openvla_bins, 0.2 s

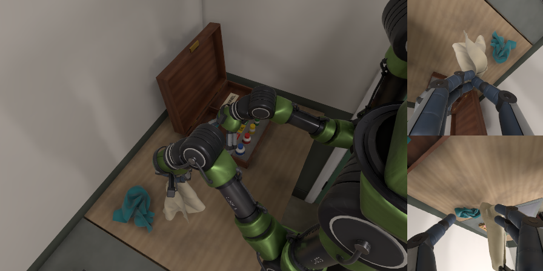R 36 37 952, -40 78 48, 60 62 -51, 69, tips 0 -44 145, 12 43 147, -12 42 147. L -82 110 779, -5 41 91, -100 -7 -2, 0, tips 0 2 144, 12 -9 146, -12 -10 145. Base. Camera 983, -3 -61 -79

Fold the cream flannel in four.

134 137 141 117 113 130 141 128 128 128 128 128 128 128 128 128 129 124 126 124 128 129 0 128 128 128 128 128 128 128 128 128 128 128 128
